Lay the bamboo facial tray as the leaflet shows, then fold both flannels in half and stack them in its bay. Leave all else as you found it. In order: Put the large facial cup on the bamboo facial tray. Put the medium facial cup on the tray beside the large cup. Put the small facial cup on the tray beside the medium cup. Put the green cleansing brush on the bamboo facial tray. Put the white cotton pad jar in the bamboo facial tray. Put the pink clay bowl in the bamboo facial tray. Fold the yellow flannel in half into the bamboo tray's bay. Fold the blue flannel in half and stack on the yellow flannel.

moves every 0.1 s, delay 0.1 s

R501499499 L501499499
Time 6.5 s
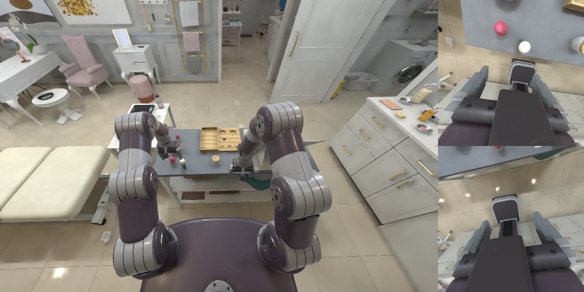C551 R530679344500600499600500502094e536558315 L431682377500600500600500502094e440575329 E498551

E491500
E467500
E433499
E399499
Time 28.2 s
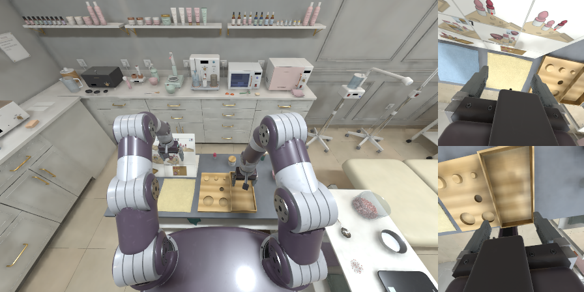C548 R533680342500600499600500499094e538559314 L435669378500600501600500499094e443567325 E500548

R500520499e500521501 Le501511494
R501520499e500521501 Le501512494
R501519499e500520500 L500499499e501512494
R501517499e500519499 Le501513494
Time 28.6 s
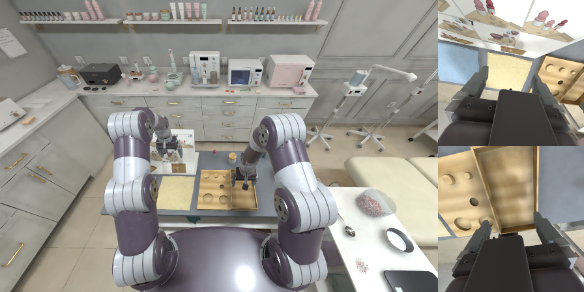C548 R533681342500600499600500499094e538560314 L435660378500600501600500499094e444563322 E500548

R500514499e500516498 Le501512495
R500512498e500514499 Le501510497
R500509499e500511501 Le500507498
R500506499e501507501 L500500499
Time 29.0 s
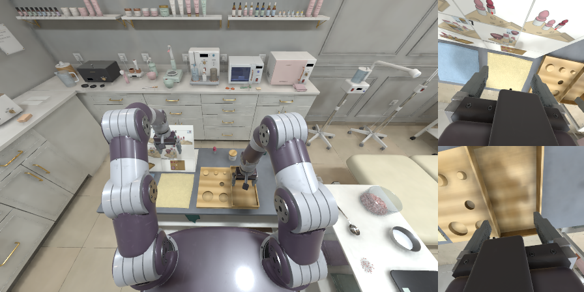C548 R533680342500600499600500499094e538559314 L435653378500600500600500499094e444559319 E500548

R501503499
hold
R500500499 L501499499
hold
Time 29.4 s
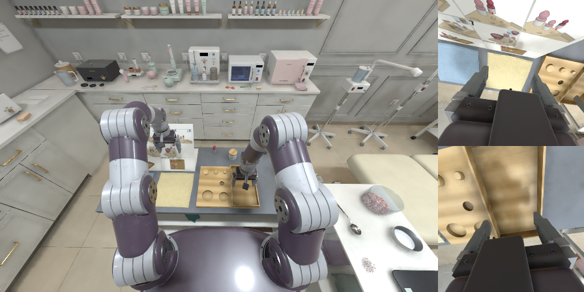C548 R533680342500600499600500499094e538559314 L435651378500600500600500499094e444559319 E500548

hold
R502499501
R512498508
R523498518501502500500
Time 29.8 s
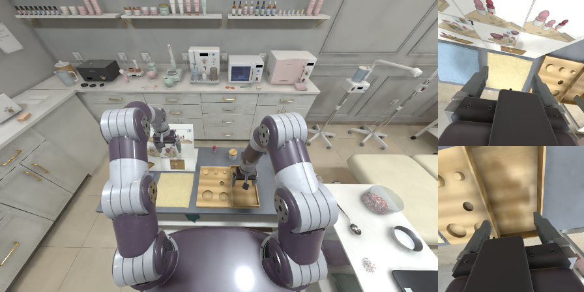C548 R533680342500600499600500499094e538559314 L435651378500600500600500499094e444559319 E500548

R534497528503504499500
R541495534505506499500
R544495536506507499500
R544495536506507498493
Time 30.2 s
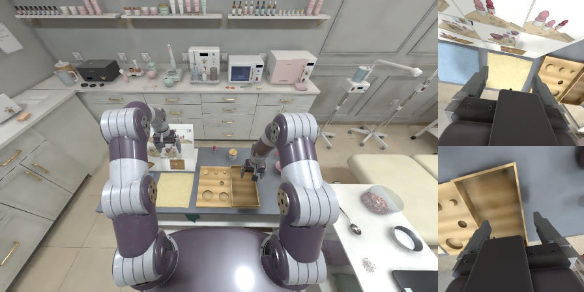C548 R548679355500600503600500492094e546561317 L435651378500600500600500499094e444559319 E500548

R544495536506507498500
R544494537506507498487
R545494537507507498500
R545495537507507498500
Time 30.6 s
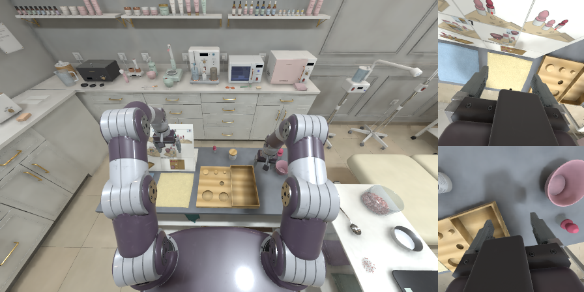C548 R566677370503599510598499482081e556565320 L435651378500600500600500499094e444559319 E500548

R544495537506507498500
R544494537506507498500
R544494537507507498500
R544494536507507498500
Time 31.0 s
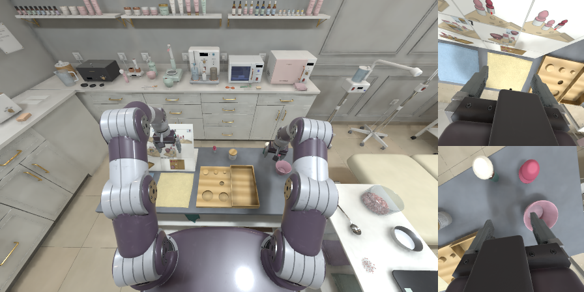C548 R584675385506598518596499473081e565572324 L435651378500600500600500499094e444559319 E500548

R539495532506506499500
R533495527504504499500
R521496517503502499500
R509497507502501499500
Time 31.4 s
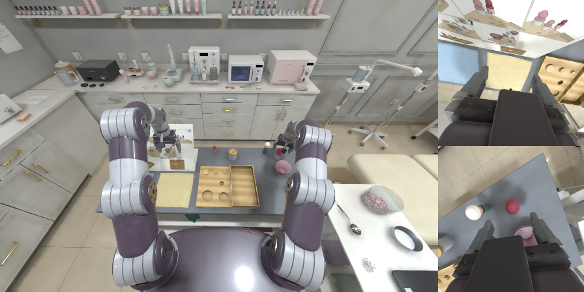C548 R599674398508597523594501466081e573582328 L435651378500600500600500499094e444558319 E500548

R502498502
hold
hold
hold
hold
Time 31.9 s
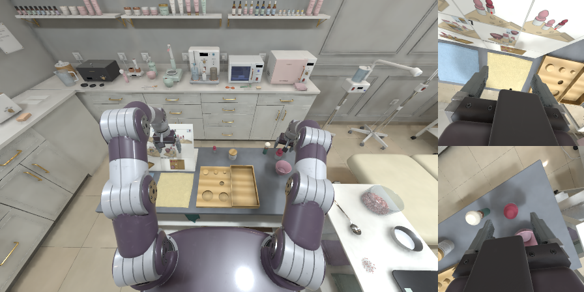C548 R601674399509597524594500465081e574584328 L435651378500600500600500499094e444559319 E500548

hold
R499498498
hold
hold
hold
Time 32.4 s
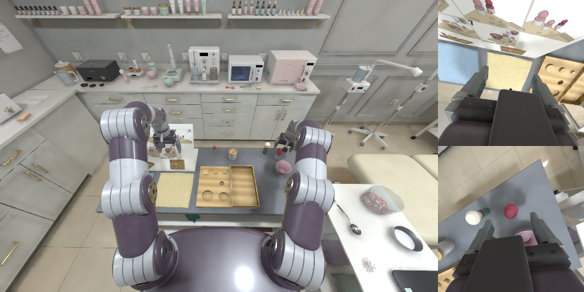C548 R601674399509597524594500465081e574583328 L435651378500600500600500499094e444559319 E500548

R500514501500500500487
R501530503500500499482
R501542505
R502543506
